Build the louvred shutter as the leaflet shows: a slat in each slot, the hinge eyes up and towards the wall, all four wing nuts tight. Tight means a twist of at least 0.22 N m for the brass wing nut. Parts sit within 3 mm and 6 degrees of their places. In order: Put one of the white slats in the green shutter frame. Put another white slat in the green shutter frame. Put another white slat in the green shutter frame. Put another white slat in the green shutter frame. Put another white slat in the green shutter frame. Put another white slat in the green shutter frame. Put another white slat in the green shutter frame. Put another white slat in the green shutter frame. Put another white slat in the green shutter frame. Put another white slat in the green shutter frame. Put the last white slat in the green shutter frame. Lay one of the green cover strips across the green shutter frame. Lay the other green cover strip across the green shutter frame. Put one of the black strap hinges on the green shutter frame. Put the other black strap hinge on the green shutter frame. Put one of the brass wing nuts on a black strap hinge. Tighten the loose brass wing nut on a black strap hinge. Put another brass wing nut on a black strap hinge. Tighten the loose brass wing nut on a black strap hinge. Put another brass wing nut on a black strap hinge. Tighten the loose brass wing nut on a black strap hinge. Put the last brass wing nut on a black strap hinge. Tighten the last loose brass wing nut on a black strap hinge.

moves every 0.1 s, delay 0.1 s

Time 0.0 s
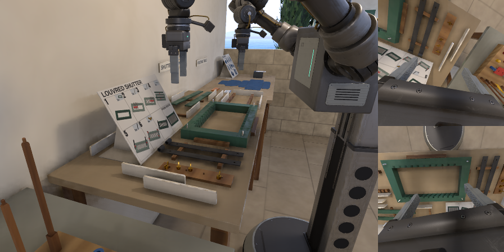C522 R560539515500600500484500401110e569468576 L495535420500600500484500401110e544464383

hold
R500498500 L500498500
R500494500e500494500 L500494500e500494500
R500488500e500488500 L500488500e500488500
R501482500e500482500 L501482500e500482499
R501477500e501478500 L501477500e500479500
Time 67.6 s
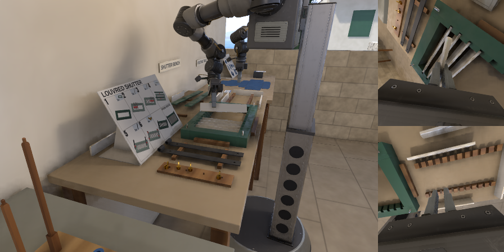C522 R590578639500600500535500594015e627483679 L533588524496582442498558582006e500490538

B500500429
R500499499 B500500429
B499500435
B499500441
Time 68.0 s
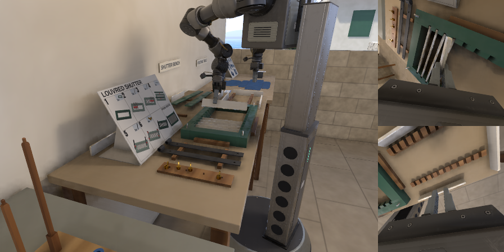C522 R617579640500600500554500584015e662483672 L536588540483582445515558580006e507490561

B500500453
B500500465
R498499500 B500500480
R497499500 L498501499
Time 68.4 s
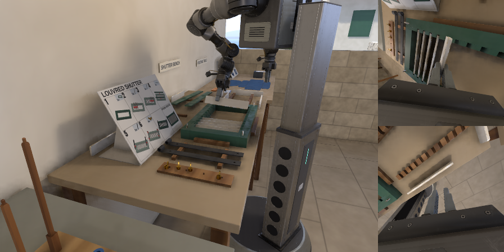C522 R635579638500600500566500575015e684483662 L541588551475582448527558577006e515490576

hold
hold
hold
hold
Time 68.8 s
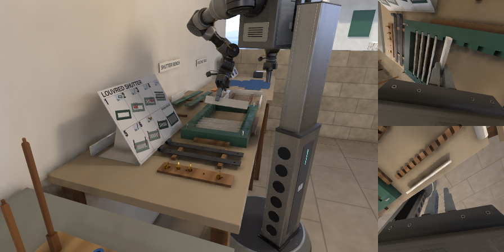C522 R636578638500600500567500575015e686483661 L540588552475582448528558577006e516490577

L500505496
L498512492500501500500
L496516489
L496516490
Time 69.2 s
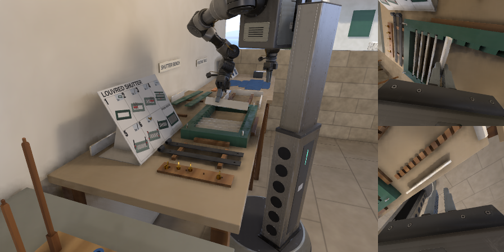C522 R636578638500600500567500575015e685483662 L540590550474581448528558577006e515492577

L497513491
L499509494
L500504497
hold
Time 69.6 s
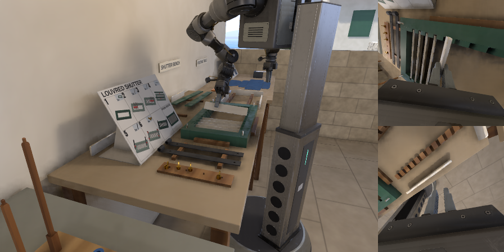C522 R636578638500600500567500575015e685483662 L539596547474582448529558577006e515497575

hold
L498504496
L497508493
L499509492
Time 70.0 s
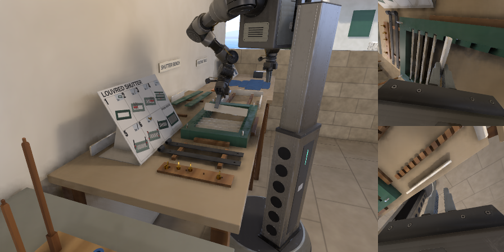C522 R636578638500600500567500575015e685483662 L539597546474582448529558577006e515497575

L501508492500499499500
L500508493499498497500
L497508494499497496500
L497508494499498497500
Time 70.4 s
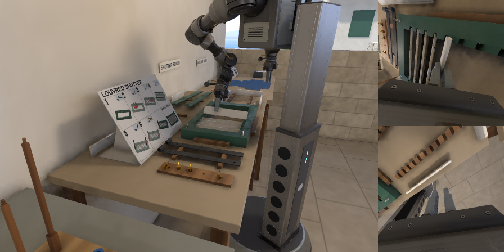C522 R636578638500600500567500575015e685483662 L538600543477582447529558577006e513501573

L498507494499499498500
L499504496
hold
hold
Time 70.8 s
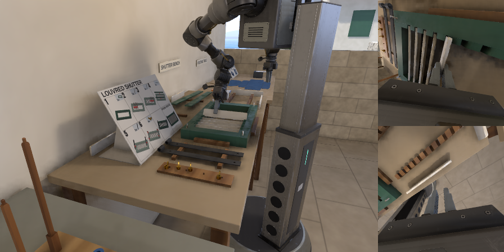C522 R636578638500600500567500575015e685483662 L538603541480582446529557577006e510503571

hold
hold
L498507494
L496515488
L495519486
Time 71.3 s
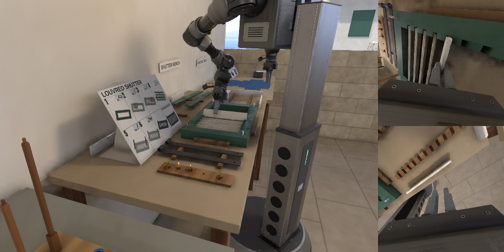C522 R636578638500600500567500575015e685483662 L537604541480582446529557577006e510503571

L495517487
L496511491
hold
hold
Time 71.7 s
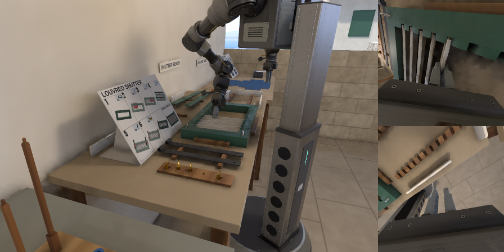C522 R636578638500600500567500575015e685483662 L536610536480582446529557577006e509509568

hold
L499499499500500500514
L499499499500500500508
hold
hold
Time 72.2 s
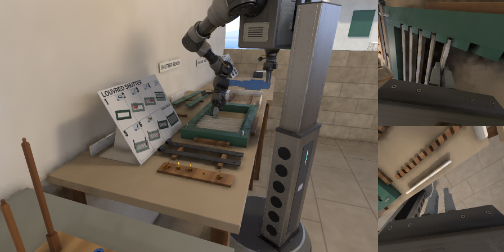C522 R636578638500600500567500575015e685483662 L535610536480582446529557577012e509509568

L502494504
L504483511
L503472520500502500500
L500466526501504499500
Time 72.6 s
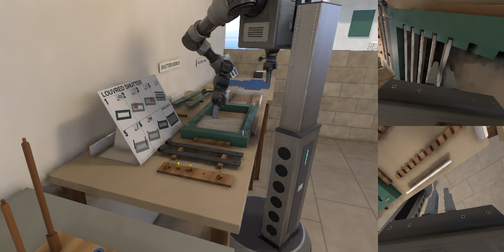C522 R636578638500600500567500575015e685483662 L536607538480582446529557577014e509507569

L489470526502509497500
L474481521502514495500
L462491516503518494500
L458495514503519493500
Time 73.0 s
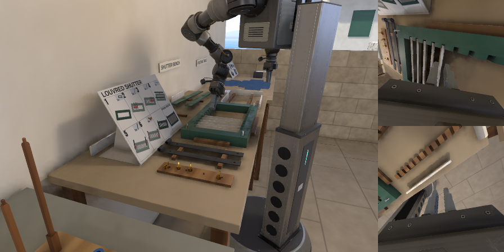C522 R636578638500600500567500575015e685483662 L532596548477584451540554574014e507495572

L459496512503519493500
L459497512503519493500e468487482
L460497511503519492531e466491478
L460497511502519492500e467489477
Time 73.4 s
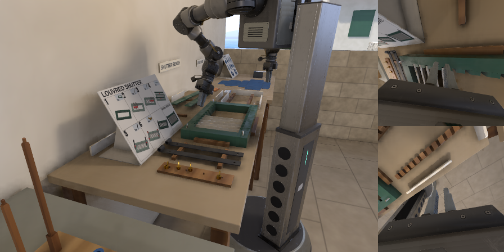C522 R636578638500600500567500575015e685483662 L515595553474588461563546562014e496487567

L460496511502520493500e468490475
L460496511502519493500e468492472
L459496511501519493500e468497468
L458497512500519492500e471495469
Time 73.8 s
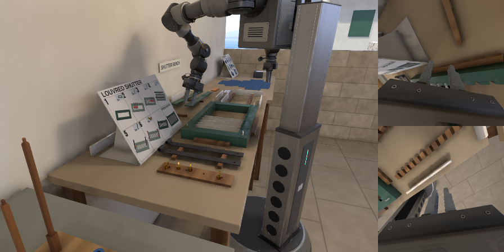C522 R636578638500600500567500575015e685483661 L499593557474592470582537544043e483484557

L459497511499519492500e475499470
L460496512499520493500e479497473
L462496511499520493500e482499475
L463497512498519493500e487498481
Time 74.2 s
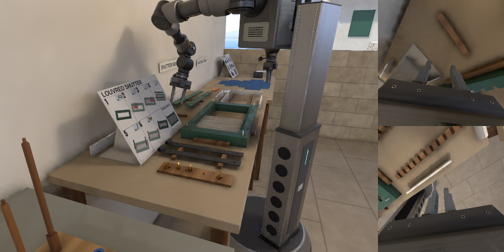C522 R636578638500600500567500575015e685483661 L482592562477594476594528520045e473483545

L462497512497519493500e490502484
L461496513497520493500e494500491
L460497511497519493500e496501494
L458497509497519493500e497503495
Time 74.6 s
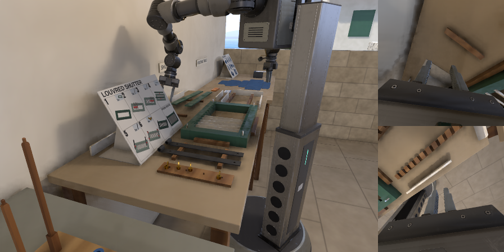C522 R636578638500600500567500575015e685483662 L467590566481596478598518493045e469483539

L459498503497518494500e497504495
L461500495497515495500
L466502485498511497500
L473504476e489506478
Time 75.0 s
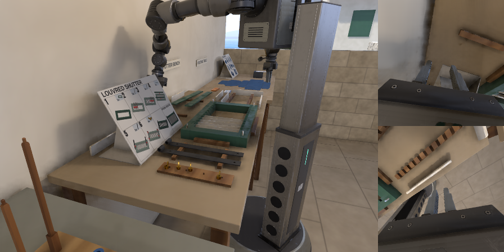C522 R636578638500600500567500575015e685483662 L450590568484596478595508469045e468484537

L478504470e486506471
L483503467e486505467
L485501466e486504466
L485500466
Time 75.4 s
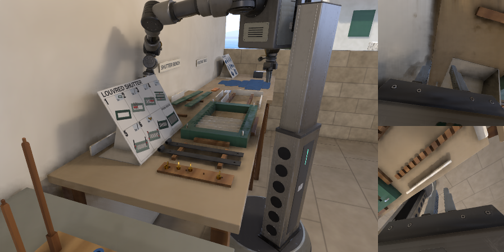C522 R636578638500600500567500575015e685483662 L441591557484596478593507465045e463486526

L486500465
L487500466
L487501465
L487501465
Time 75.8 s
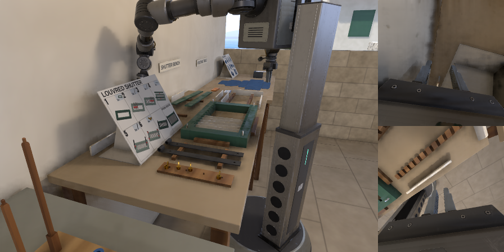C522 R636578638500600500567500575015e685483662 L435591543484596478593507465045e459485513

L487500466
L486501466e496503468
L486501467
L487500466
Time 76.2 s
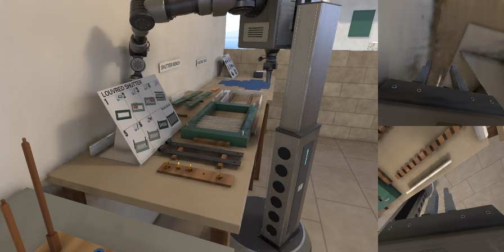C522 R636578638500600500567500575015e685483661 L430592529484596478593507465045e456485501

L487499466
L487499468
L489499472
L492499479
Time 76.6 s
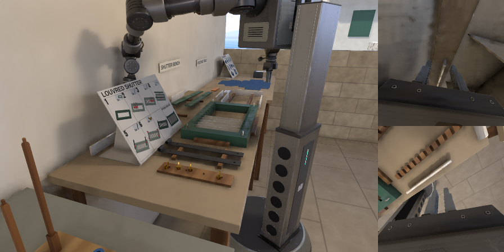C522 R636578637500600500567500575015e685483662 L425592516484596478593507465045e456484490

L496499487
L498499494
hold
hold
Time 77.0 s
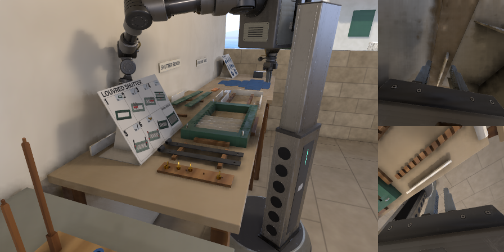C522 R636578637500600500567500575015e685483661 L423591509484596478593507465045e456484485

hold
hold
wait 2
L499503493500500499487
L499507485499500499500
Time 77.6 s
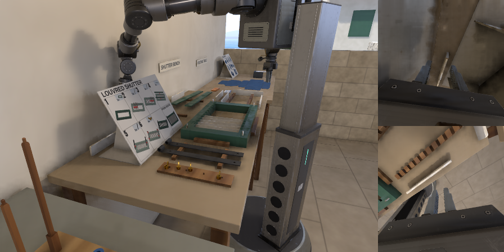C522 R636578638500600500567500575015e685483662 L423591509484596478593507465045e456484485

L498511478499500498500
L498513476499500498500
L498516479
L498519483500500499500
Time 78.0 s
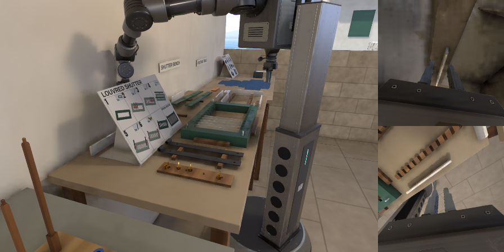C522 R636578638500600500567500575015e685483662 L422595502487596477593505465032e456485482

L498520489
L498520493
L498520495
L497521495
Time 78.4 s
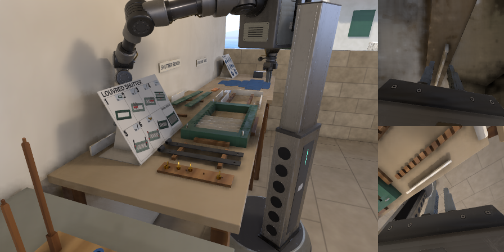C522 R636578638500600500567500575015e685483662 L421603497488597477594504465032e457490482

L498518495
L498514496
L499507498
hold
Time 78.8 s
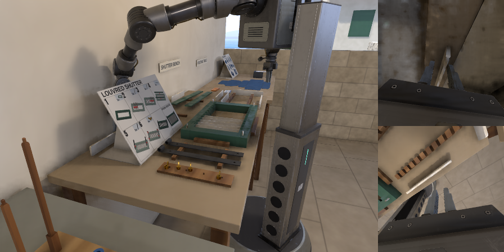C522 R636578638500600500567500575015e685483662 L420610495488597477593504465032e458496484

hold
hold
L500500500500500500467
hold
hold
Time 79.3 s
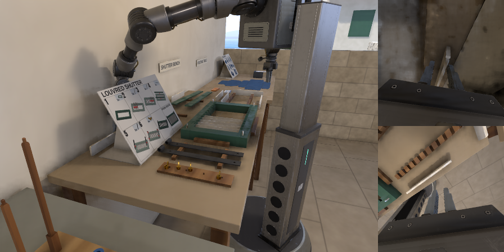C522 R636578638500600500567500575015e685483662 L420611495487597477593504465032e458496484

hold
hold
hold
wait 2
L499489501
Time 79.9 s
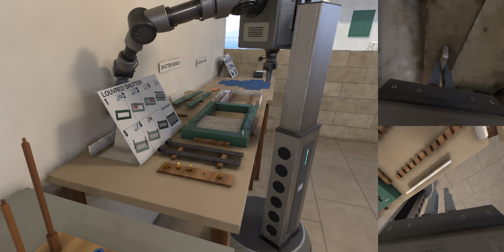C522 R636578638500600500567500575015e685483662 L420611495487596477593504465007e458496484

L498477501500500501500
L497467500500500502500
L499464500
L500464505501500501500
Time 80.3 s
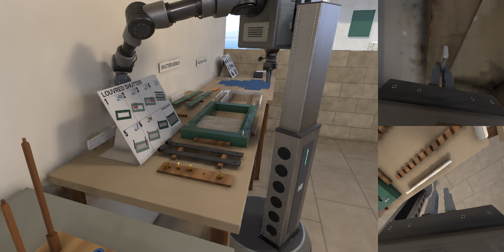C522 R636578638500600500567500575015e685483662 L420604495486596477593505465007e457491480

L502468512501500501500
L508479525
L513490537
L515498544
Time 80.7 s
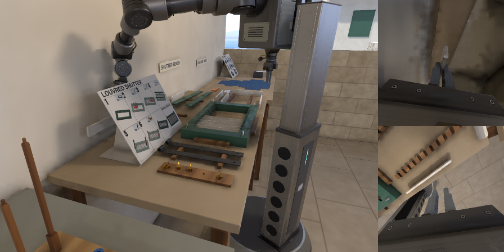C522 R636578637500600500567500575015e685483662 L421591500485596479593507465007e456483477

L516501544e498502536
L517501543
L517500543
L517500543
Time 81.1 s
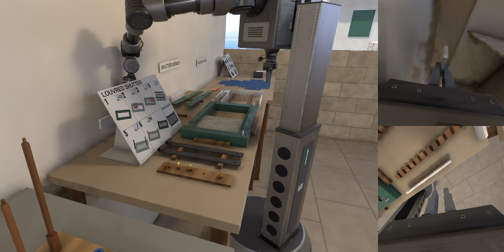C522 R636578638500600500567500575015e685483662 L427591517485596478593507465007e456484490

L517501542
L517500543
L518499544
L518499544
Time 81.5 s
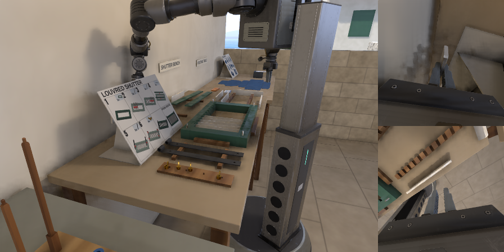C522 R636578637500600500567500575015e685483662 L433591535485596478593507465007e457486504

L517498543
L516496542
L515491540
L511475531
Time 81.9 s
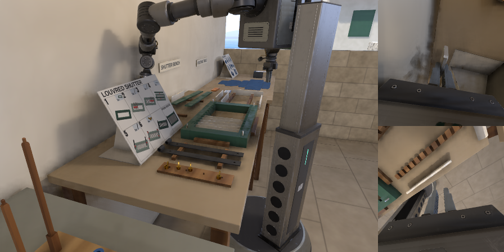C522 R636578638500600500567500575015e685483662 L440590552485596478593507465007e461487520

L507457519e500469512
L504444508e496454502
L502439501e497445498
L501439498e500444497
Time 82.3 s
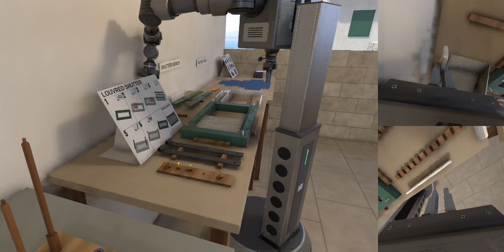C522 R636578638500600500567500575015e685483662 L443575562484596479593507464007e462477526

L501440498499499500500e503448497
L505440499499497501500e506449497
L509446500500495501500e508453497
L508465500500496501500e507468499
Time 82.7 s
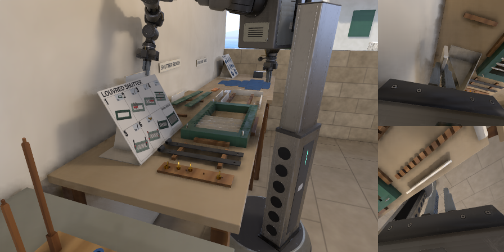C522 R636578638500600500567500575015e685483662 L444551561484596478594508466007e462455524

L504486499e503489500
Le501499502
hold
hold
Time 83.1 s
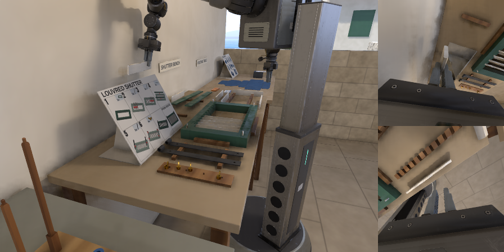C522 R636578637500600500567500575015e685483662 L447542561484596478595509469007e464448523

L516493500501493503500e504490503
L533487499501485505500e507484505
L543489500501481507500e510483510
L543497500501481507500e512487516
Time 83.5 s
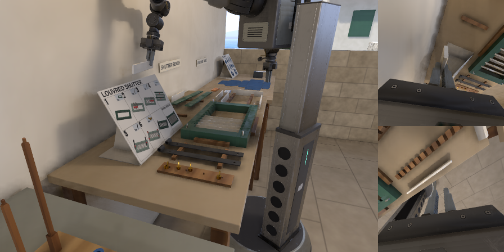C522 R636578638500600500567500575015e685483662 L452540561483596477597512479007e465444524

L541505500501481506500e511494519
L539509499500480506500e510500521
L540511499500480506500e514500526
L542511499499481506500e518501531
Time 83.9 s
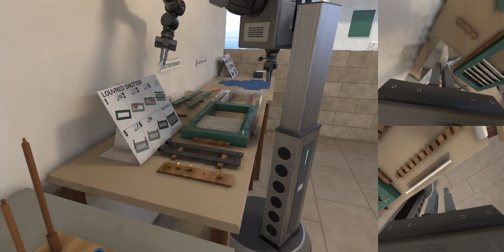C522 R636578638500600500567500575015e685483661 L469541561480594473597522506007e470441531

L544513499499481507500e518506532
L543516500499481507500
L542520500498481506500e520516534
L541523499498480506500e524515535
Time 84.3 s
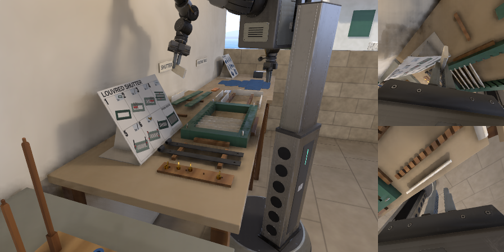C522 R636578638500600500567500575015e685483662 L486546561479592467590531531007e476444544

L542526499497480506500e525520535
L544528500497480506500
L543528500497481506500
L542529498497481506500
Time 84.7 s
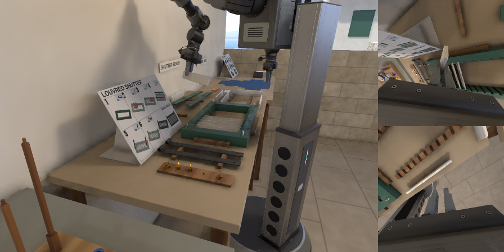C522 R636578638500600500567500575015e685483662 L503557561482589458575540552007e486452558

L543532497496481505500
L544535497496481505500
L544538498496481504500
L543539498496481504500
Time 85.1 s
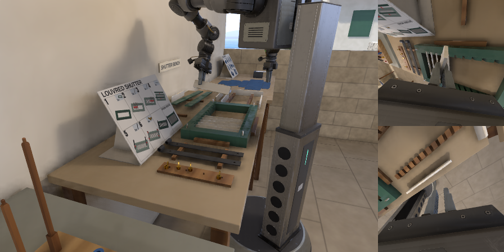C522 R636578638500600500567500575015e685483662 L520569561487585449555549567007e495469568

L539539497495482504500
L534538495496484504500
L523536492497488502500
L512531489499493501500e508526498
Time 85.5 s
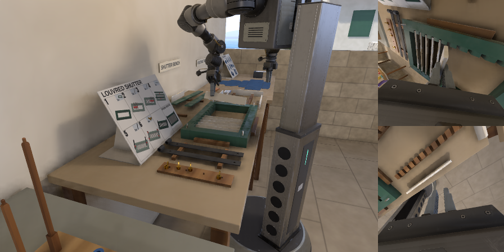C522 R636578638500600500567500575015e685483662 L537585560496581441534556575007e504487572

L502523489
L498514492
L498506496500500500500
hold
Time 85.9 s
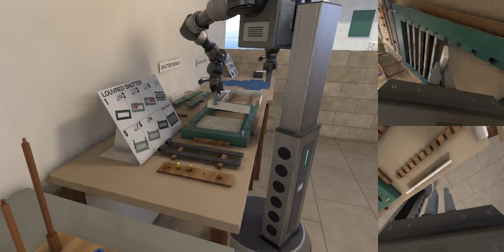C522 R636578637500600500567500575015e685483662 L539595556499580440529557577007e506495571

hold
L497500500
L495500501
L494500501
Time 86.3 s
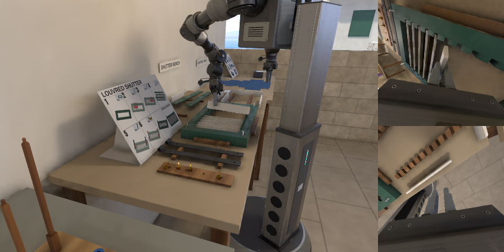C522 R636578638500600500567500575015e685483662 L539596556499580440529558577007e506496571

L495500501
hold
hold
hold
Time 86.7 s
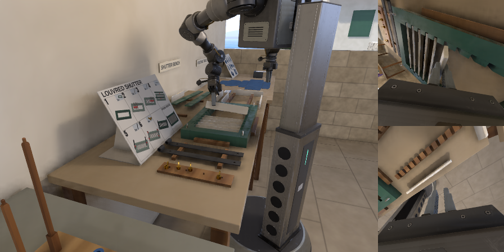C522 R636578638500600500567500575015e685483662 L537596556499580440529558577007e505496571

L498505497
L497509495
L498511493500499499500
L500509494500499498500
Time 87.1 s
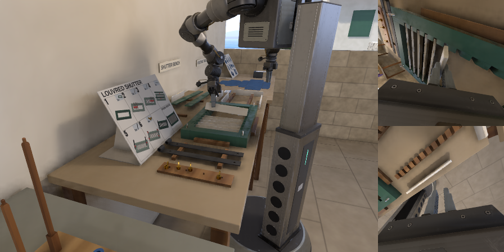C522 R636578638500600500567500575015e685483662 L536598555499580440529558576007e505497570

L499509494499498497500
L498509494499498497500
L497508494499498497500
L497507494
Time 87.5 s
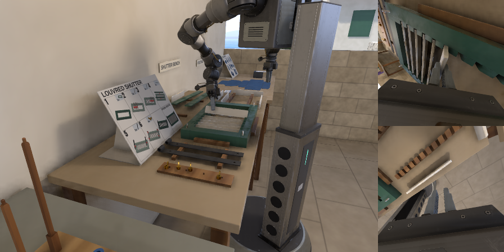C522 R636578638500600500567500575015e685483662 L536602552503579439529558577007e503500568

hold
hold
hold
L497508494
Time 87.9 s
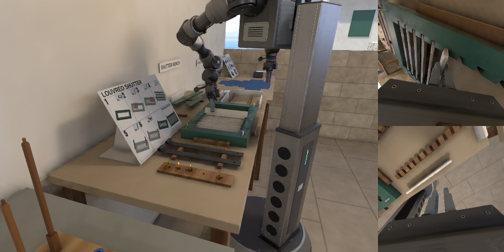C522 R636578638500600500567500575015e685483662 L535603551505579439529557577007e502502567

L495516489
L494519488
L495516491500500500500e497518490
L497510495e497514492
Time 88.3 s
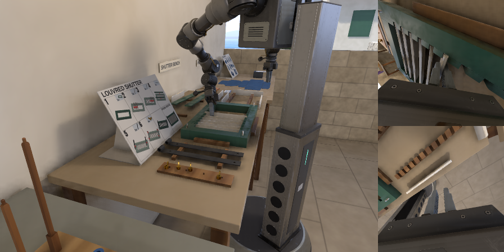C522 R636578638500600500567500575015e685483662 L534609548505579439529557577007e502505565

L498504498
hold
hold
L500500500500500500500
